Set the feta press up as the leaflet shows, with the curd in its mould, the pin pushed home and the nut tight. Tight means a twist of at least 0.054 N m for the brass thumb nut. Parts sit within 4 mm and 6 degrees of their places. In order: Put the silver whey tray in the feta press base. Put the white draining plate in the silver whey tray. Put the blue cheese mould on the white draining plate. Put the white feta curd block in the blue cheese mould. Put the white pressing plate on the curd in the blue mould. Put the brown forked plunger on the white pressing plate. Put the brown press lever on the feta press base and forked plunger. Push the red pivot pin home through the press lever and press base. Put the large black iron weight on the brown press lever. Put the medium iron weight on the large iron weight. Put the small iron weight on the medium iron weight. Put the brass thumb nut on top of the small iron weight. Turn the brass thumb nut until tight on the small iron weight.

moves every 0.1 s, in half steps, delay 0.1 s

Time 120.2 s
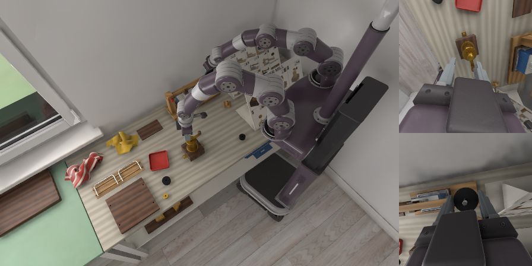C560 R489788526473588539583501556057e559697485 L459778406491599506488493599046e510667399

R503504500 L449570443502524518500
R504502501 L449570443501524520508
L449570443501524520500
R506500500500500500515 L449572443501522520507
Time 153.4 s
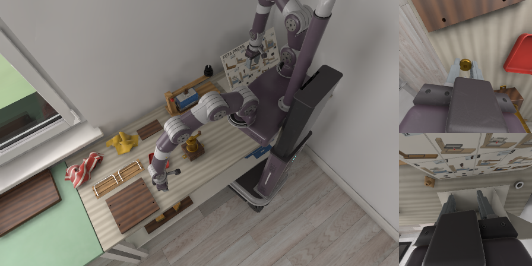C560 R556783527500600500579500561052e567658513 L428823359499600499485500599027e461706376

L520452602501484499500
L521452605503484500500
L518454605503484500500
L516454607501484499500
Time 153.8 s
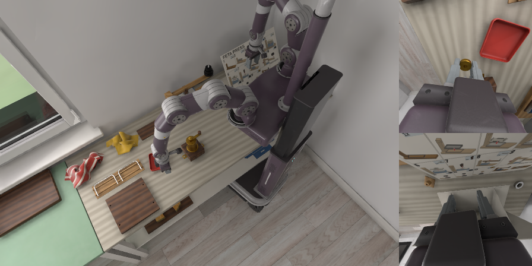C560 R556783527500600500579500561052e567658513 L432813380499600499473500596027e461693390

L521458605501484499500
L525460604503482500500
L530462603503482500500
L535464605501484499500
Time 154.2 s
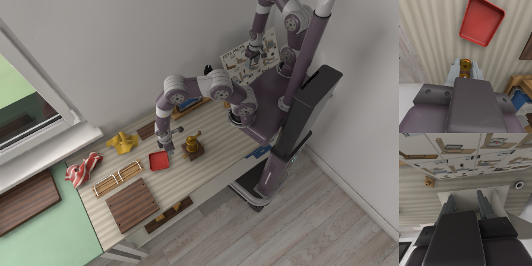C560 R556783527500600500579500561052e567658513 L436805403499600499461500592027e463683406

L536466606501484499500
L536466606503484500500
L540468604503484500500
L544468603503482500500
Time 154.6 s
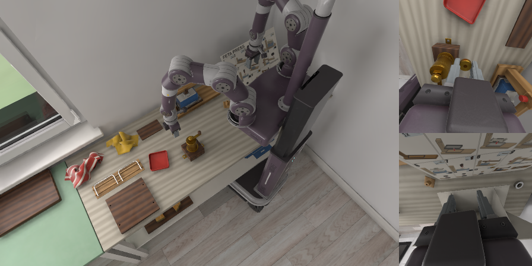C560 R556783527500600500579500561052e567658513 L443797426499600499450500587027e468675422

L544468603501482499500
L543466604501484499500
L544466603503484500500
L546468601503484500500
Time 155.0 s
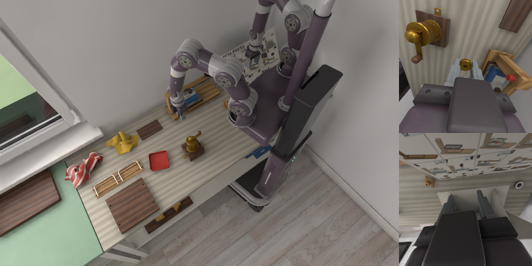C560 R556783527500600500579500561052e567658513 L452791448499600499439500579027e478669436

L547468600501484499500
L546470598501482499500
L547470600503482500500
L547470600503484500500
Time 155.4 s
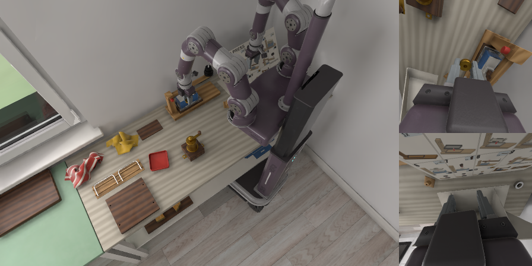C560 R556783528500600500579500561052e567658513 L463783472498600498428500570027e490665450

L550470600501484499500
L551470601501482499500
L551470598501482499500
L551472595503484500500
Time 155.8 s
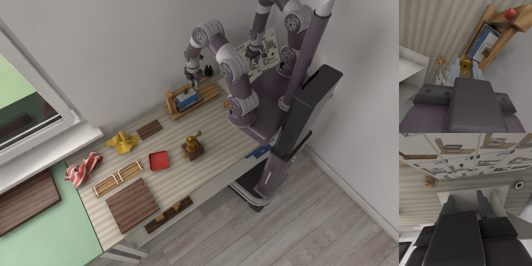C560 R556783528500600500579500561052e567658513 L473777494498600498420500560027e499666459

L551472595503484500500
L550474597503484500500
L546482586501486499500
L542488573501488499500
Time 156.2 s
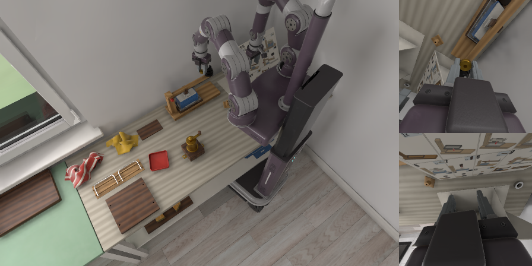C560 R556783528500600500579500561052e567658513 L483772512498600499414499551027e504668466

L532498554503490500500
L521506536503492500500
L512506516
L503500506
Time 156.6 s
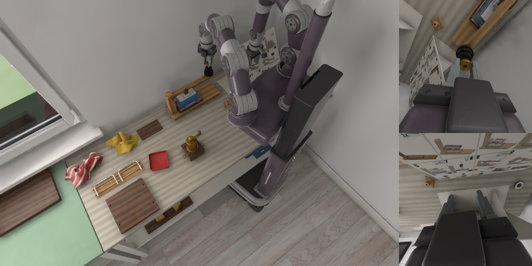C560 R556783528500600500579500561052e567658513 L490772525498600499410499544027e508673472

hold
L500498497
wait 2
L498498496
hold
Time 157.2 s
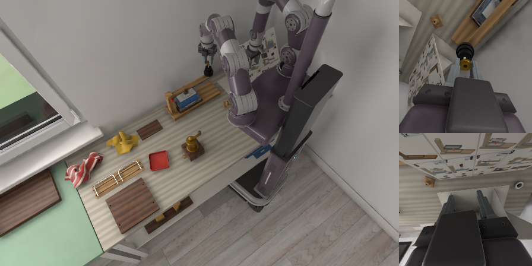C560 R556783528500600500579500561052e567658513 L490772526499600499410499544027e508674473

R500498497 L498498496
hold
hold
hold
L503502494
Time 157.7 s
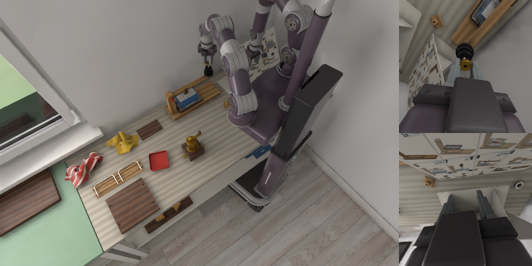C560 R556783528500600500579500561052e567658513 L490772525499600499410499544027e508673473

L502506491
L503506494
L501506496
L500506497
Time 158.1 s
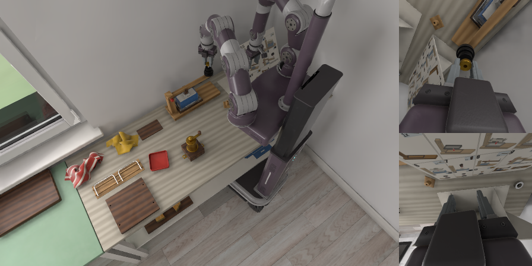C560 R556783528500600500579500561052e567658513 L490774525499600499410499544027e508674473

L500508497
L501510496
L501514496
hold
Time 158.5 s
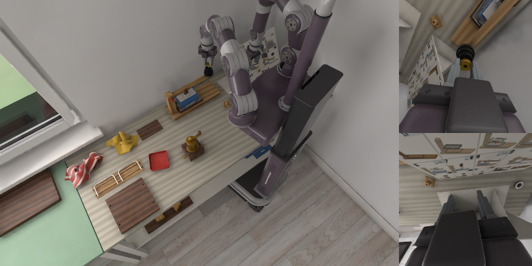C560 R556783527500600500579500561052e567658513 L490774525498600500410499544027e508674473

L501514496
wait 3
L501506496
L501498496
L501492496
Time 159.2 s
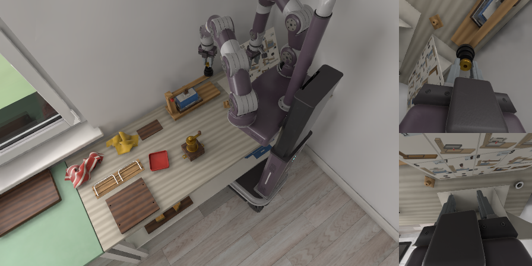C560 R556783528500600500579500561052e567658513 L490774525499600499410499544027e508674473

L501486496
hold
hold
hold
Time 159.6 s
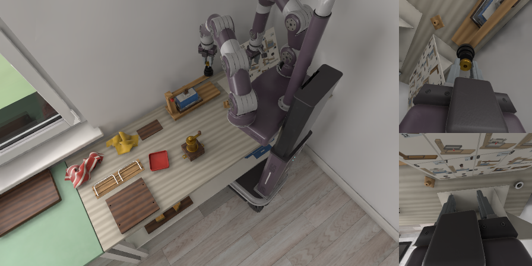C560 R556783528500600500579500561052e567658513 L490773524499600499410499544027e508673472

L501498499
hold
hold
hold
L500500500
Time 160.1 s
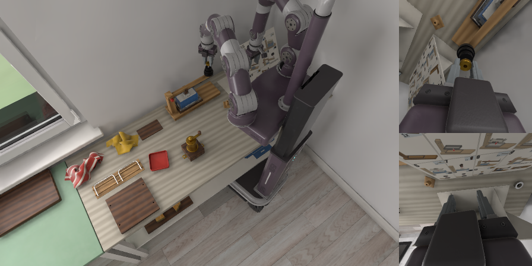C560 R556783528500600500579500561052e567658513 L490773525499600499410499544027e508673472

L500502500
L500504500
hold
L500500497501500499500
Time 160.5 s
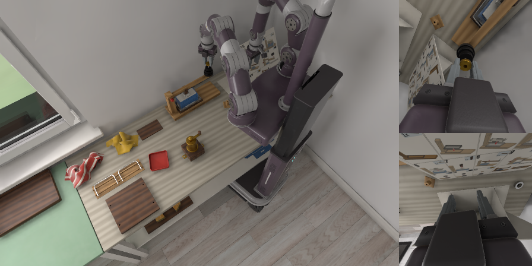C560 R556783528500600500579500561052e567658513 L490774525499600499410499544027e508674473

hold
hold
hold
hold
L501500499
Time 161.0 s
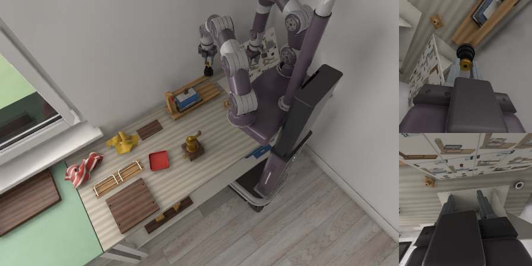C560 R556783528500600500579500561052e567658513 L490774525499600500410500544027e508674473

L500502497499500501500
L501504496
L501506496
L501510496
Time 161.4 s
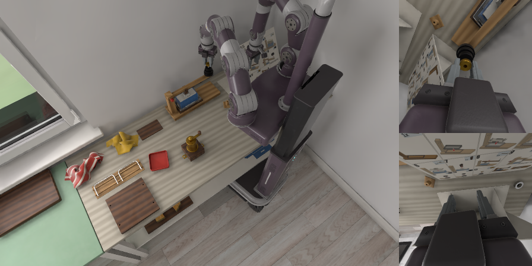C560 R556783528500600500579500561052e567658513 L490775525499600499410499544027e508674473

L500510497
hold
L500500497
hold
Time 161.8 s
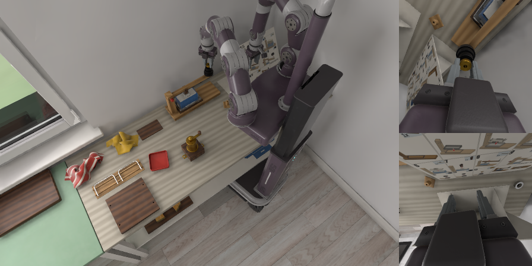C560 R556783528500600500579500561052e567658513 L490777525499600499410499544027e508676474

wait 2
L500500497
L498504496
L500504494
L500506494500508500500
L497506494499544499500
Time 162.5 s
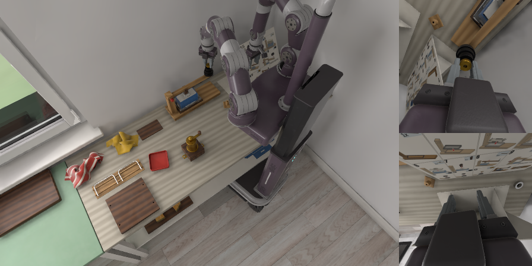C560 R556783528500600500579500561052e567658513 L491777525498600499410499544027e508676474

L497506494499584499500
L497506494499602499500
L498506496499606499500
L498506496499606499500
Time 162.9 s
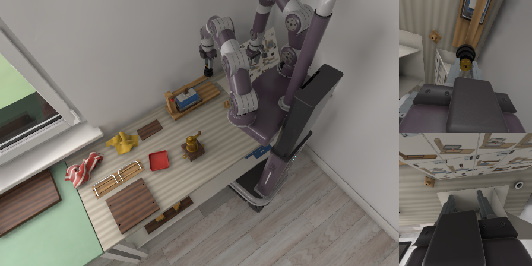C560 R556783528500600500579500561052e567658513 L491777525499600499444500583027e507676474

L500506494499608499500
L500506494499608499500
L498506496499606499500
L498506496499606499500
